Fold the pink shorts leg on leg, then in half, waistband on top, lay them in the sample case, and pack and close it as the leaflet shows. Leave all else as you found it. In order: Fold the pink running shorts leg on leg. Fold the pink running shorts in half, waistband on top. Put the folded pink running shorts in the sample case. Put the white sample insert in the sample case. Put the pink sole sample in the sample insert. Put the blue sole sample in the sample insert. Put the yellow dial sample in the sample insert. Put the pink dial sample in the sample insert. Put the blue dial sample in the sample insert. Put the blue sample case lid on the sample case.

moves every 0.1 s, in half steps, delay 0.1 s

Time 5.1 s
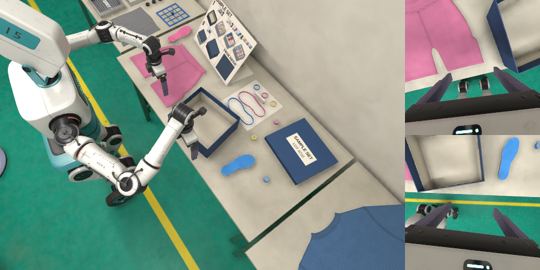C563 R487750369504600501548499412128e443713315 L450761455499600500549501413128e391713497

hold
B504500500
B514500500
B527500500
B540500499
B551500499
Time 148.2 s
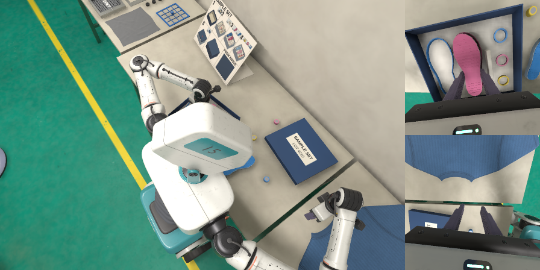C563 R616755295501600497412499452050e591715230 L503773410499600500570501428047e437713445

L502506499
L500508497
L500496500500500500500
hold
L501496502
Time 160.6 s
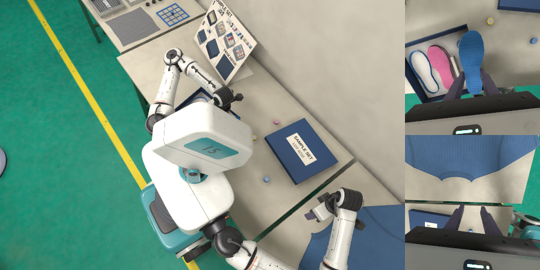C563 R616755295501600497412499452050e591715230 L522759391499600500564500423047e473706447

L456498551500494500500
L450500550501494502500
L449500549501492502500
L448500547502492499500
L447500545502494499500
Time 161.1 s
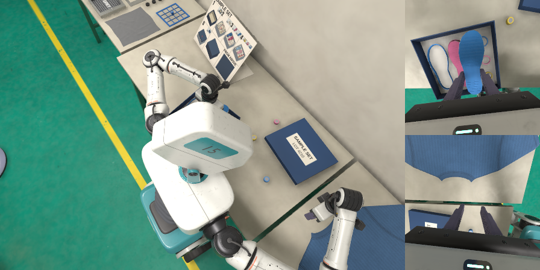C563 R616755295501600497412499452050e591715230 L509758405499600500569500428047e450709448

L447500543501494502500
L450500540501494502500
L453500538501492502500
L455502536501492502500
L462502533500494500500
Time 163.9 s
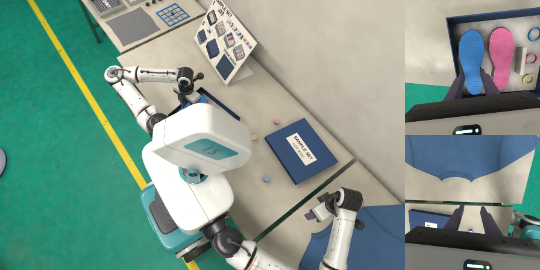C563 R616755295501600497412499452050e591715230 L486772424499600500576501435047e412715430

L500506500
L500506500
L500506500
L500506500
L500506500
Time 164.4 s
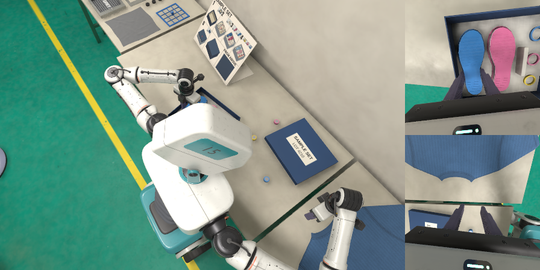C563 R616755295501600497412499452050e591715230 L486774424499600500576501435047e412715430

L501506502
L500506503
L498506501
L500500500
hold
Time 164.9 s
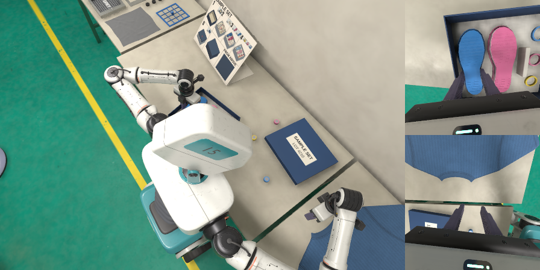C563 R616755295501600497412499452050e591715230 L486775424499600500576501435047e412715430

hold
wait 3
L500500500500500500514
L501500502500500500507
hold
L500500500
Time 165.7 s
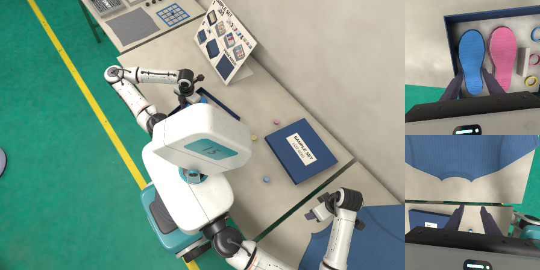C563 R616755295501600497412499452050e591715230 L486775425499600500576501435061e412715430

hold
hold
hold
hold
L500492500
L500480500
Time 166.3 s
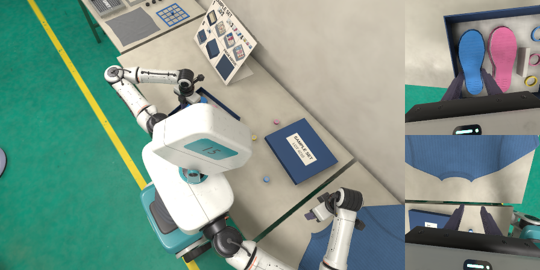C563 R616755295501600497412499452050e591715230 L486775424499600500576501435054e412715430

L500470500
L502464499
L510460497498500501500
L522456495497502503500
L541462493495502504500
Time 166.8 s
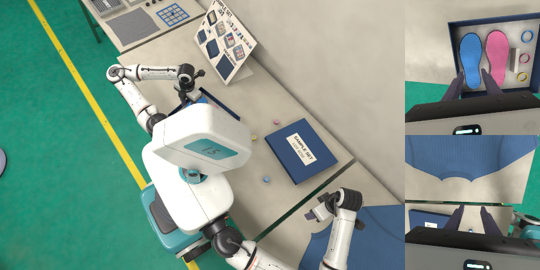C563 R616755295501600497412499452050e591715230 L488766424499600500576501435054e414715432

L555472489495502504500
L564484484497502503500
L565494479497502503500
L566504473
L567508469498500501503
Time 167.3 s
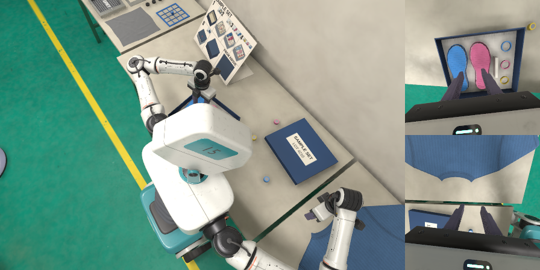C563 R616755295501600496412499452050e591715230 L502760421496600496575501434054e435713444

L569506468498502501500
L572504468498502501500e588492514
L576502470497500500500e587490507
L579502470497500500503
L577504471497502503494
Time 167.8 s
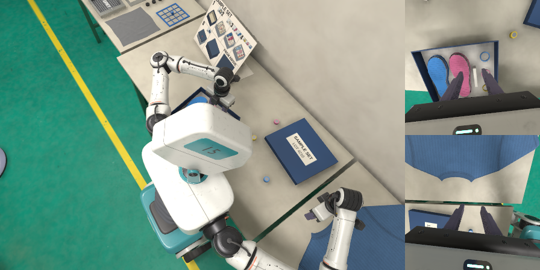C563 R616755295501600496412499452050e591715230 L523762411494600494574501433057e459712449

L576502473
L574500471497502500500
L573500472
L572500478497500500500
L572500481498500501500
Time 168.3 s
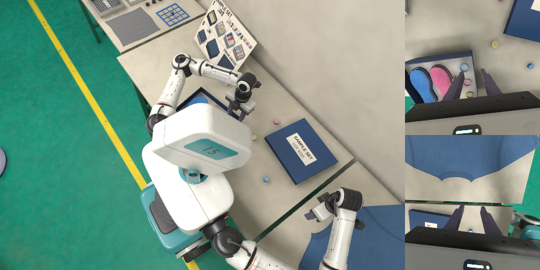C563 R616755295501600496412499452050e591715230 L544762404492599492573501432051e483712446

L570502482498502501500
L572506481497502500503
L573522479497500500500e559502468
L573540482498500501497e559508465
Re500498500 L560550488498500501500
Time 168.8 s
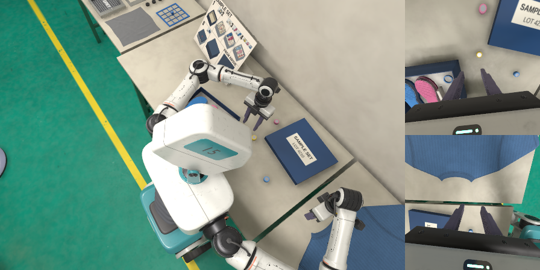C563 R616755295501600496412499452050e592716230 L562764399489599490573501432051e502712438

L542556492497500500493
L523558497e511524491
L512550498
L503546497
L502540496
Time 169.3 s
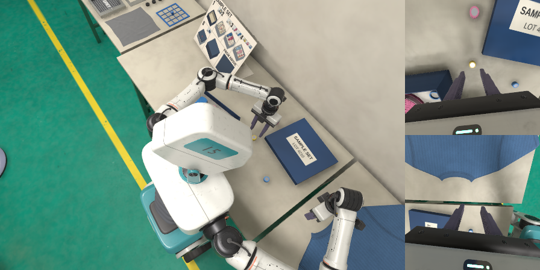C563 R616754295501600497412499452050e591715230 L572780397488599488573501432047e509718432

L499532498
L497524500
L497514500
hold
hold
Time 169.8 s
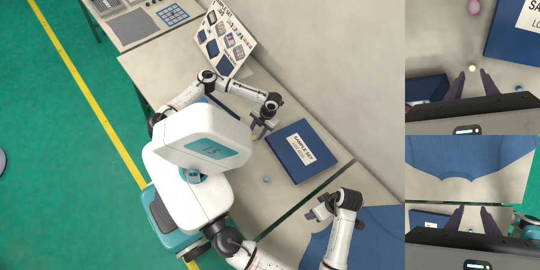C563 R616755295501600497412499452050e591715230 L572786396489599488573500432047e509722432

L501508502500500500503
L503518503502500499496
L503526503
L501528502500500500493
L502526499
L502522499
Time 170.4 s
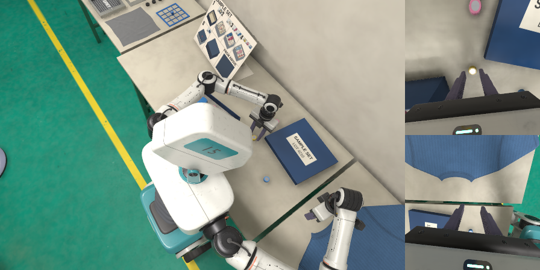C563 R616755295501600497412499452050e591715230 L572790397489599489573501431041e509724432

L502512499
hold
L500500500
hold
L500500500500500500460
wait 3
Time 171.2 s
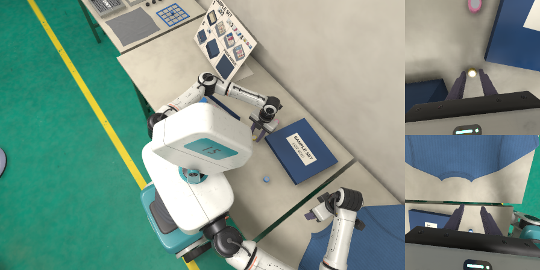C563 R616755295501600497412499452050e591715230 L572794397489599489573501431040e509726432

hold
hold
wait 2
L500494500
L500486500
L498476501
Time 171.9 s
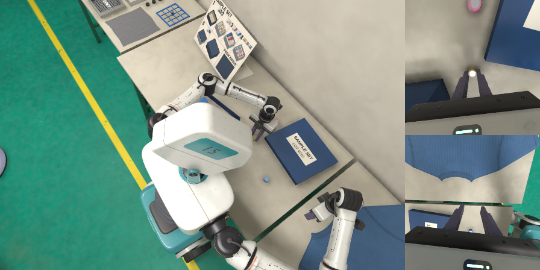C563 R616755295501600497412499452050e591715230 L572794396489599489573501431024e509726432

L498468501
L500460500
L502456499e501472502
L499452498
L497446500
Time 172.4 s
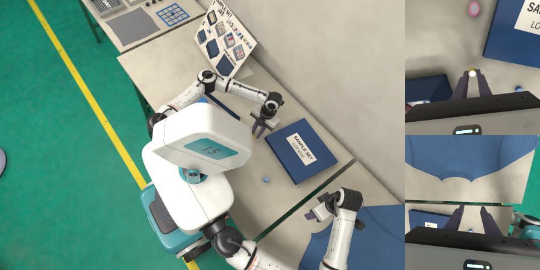C563 R616755295501600497412499452050e591715230 L572786397489599489573500432024e509721432

L492438499
L485434497
L479444496
L472458497
L462468494
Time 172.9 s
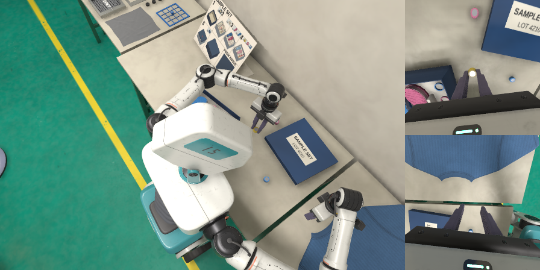C563 R616755295501600497412499452050e591715230 L569769396489599489573500431024e508714434

L456472490
L449476487
L442480488e465488520
L433484487
L430488487
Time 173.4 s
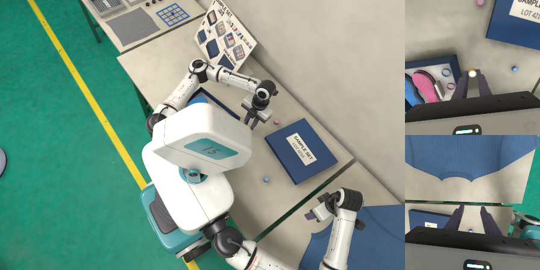C563 R616755295501600497412499452050e591715230 L556761393489599489573500431024e500711439

L432492486
L433496484
L431498484
L429498485
L431500484
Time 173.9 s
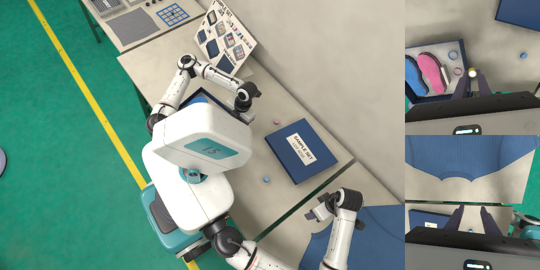C563 R616755295501600497412499452050e591715230 L538759389489599489573500431024e488711444

L432502483
L435502483
L439500485
L447500486
L458506490e474494503
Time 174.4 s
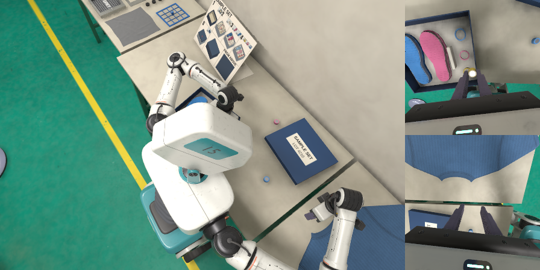C563 R616755295501600497412499452050e591715230 L519759385489599489573500432024e477711447

L469522494
L480538498
L490540500
L497532503
L500524503
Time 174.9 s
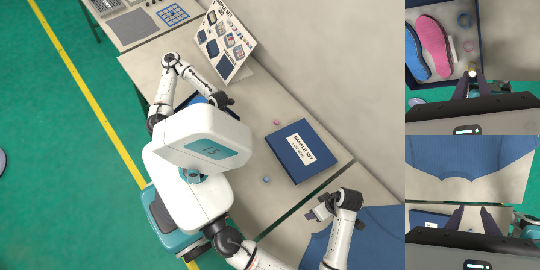C563 R616755295501600497412499452050e591716230 L512765383489599489573501431024e471713448

L501518502
hold
L500502500
hold
hold
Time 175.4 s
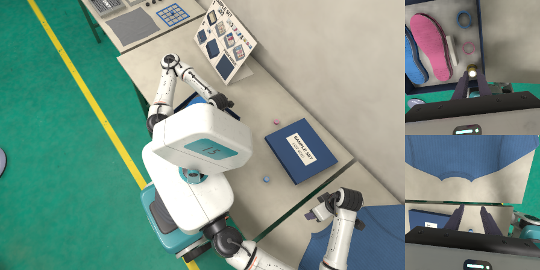C563 R616755295501600497412499452050e591716230 L512770384489599489573501431024e470715448

hold
L500502500
hold
L500504500
L500506500
L500506500
L498506501
